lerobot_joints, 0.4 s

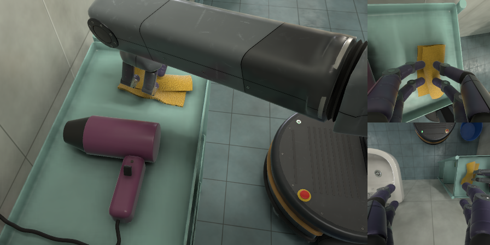R joints 113 30 -93 85 109 -100 -34, 679 -90 1123, 0 0 -100, 0 100 0, 151, tips 22 -87 176, 22 87 176, -22 87 176, -22 -87 176. L joints 88 57 -98 83 -79 66 -78, 689 222 858, 15 -27 -95, -21 -95 23, 16, tips 22 18 176, 22 -18 176, -22 -18 176, -22 18 176. Torso joints 568. Camera 538 698 1356, 9 -58 -81, -99 -15 -1
{"right_j1.pos": 112.7, "right_j2.pos": 29.7, "right_j3.pos": -92.5, "right_j4.pos": 84.5, "right_j5.pos": 109.0, "right_j6.pos": -100.4, "right_j7.pos": -33.9, "right_grip.pos": 100, "right_thumb_x.pos": 22.1, "right_thumb_y.pos": -87.4, "right_thumb_z.pos": 176.0, "right_index_x.pos": 22.1, "right_index_y.pos": 87.2, "right_index_z.pos": 176.1, "right_middle_x.pos": -22.1, "right_middle_y.pos": 87.2, "right_middle_z.pos": 176.1, "right_ring_x.pos": -22.1, "right_ring_y.pos": -87.2, "right_ring_z.pos": 176.1, "left_j1.pos": 88.3, "left_j2.pos": 56.7, "left_j3.pos": -97.8, "left_j4.pos": 83.3, "left_j5.pos": -79.2, "left_j6.pos": 66.1, "left_j7.pos": -77.5, "left_grip.pos": 11, "left_thumb_x.pos": 22.1, "left_thumb_y.pos": 17.9, "left_thumb_z.pos": 175.7, "left_index_x.pos": 22.1, "left_index_y.pos": -17.6, "left_index_z.pos": 175.7, "left_middle_x.pos": -22.1, "left_middle_y.pos": -17.8, "left_middle_z.pos": 175.7, "left_ring_x.pos": -22.1, "left_ring_y.pos": 18.2, "left_ring_z.pos": 175.7, "t1.pos": 567.8}

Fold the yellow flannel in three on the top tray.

{"right_j1.pos": 112.7, "right_j2.pos": 29.7, "right_j3.pos": -92.5, "right_j4.pos": 84.6, "right_j5.pos": 109.0, "right_j6.pos": -100.5, "right_j7.pos": -33.8, "right_grip.pos": 100, "right_thumb_x.pos": 22.1, "right_thumb_y.pos": -87.4, "right_thumb_z.pos": 176.0, "right_index_x.pos": 22.1, "right_index_y.pos": 87.2, "right_index_z.pos": 176.1, "right_middle_x.pos": -22.1, "right_middle_y.pos": 87.2, "right_middle_z.pos": 176.1, "right_ring_x.pos": -22.1, "right_ring_y.pos": -87.2, "right_ring_z.pos": 176.1, "left_j1.pos": 86.4, "left_j2.pos": 56.8, "left_j3.pos": -98.0, "left_j4.pos": 82.9, "left_j5.pos": -79.4, "left_j6.pos": 64.0, "left_j7.pos": -78.6, "left_grip.pos": 5, "left_thumb_x.pos": 22.1, "left_thumb_y.pos": 14.5, "left_thumb_z.pos": 175.4, "left_index_x.pos": 22.1, "left_index_y.pos": -14.1, "left_index_z.pos": 175.1, "left_middle_x.pos": -22.1, "left_middle_y.pos": -14.3, "left_middle_z.pos": 175.0, "left_ring_x.pos": -22.1, "left_ring_y.pos": 13.9, "left_ring_z.pos": 175.0, "t1.pos": 567.9}
